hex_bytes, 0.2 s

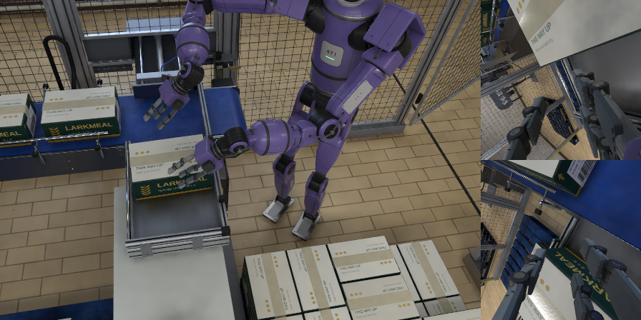R -280 1199 1179, -62 76 -18, 68 64 37, 45. L -160 1198 909, -79 60 -14, 61 79 -7, 45. Camera 2201, 4 77 63, 100 -5 0

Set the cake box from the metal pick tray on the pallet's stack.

7FC80480D8007FF7FFA647FC8038088007FF7FFA56
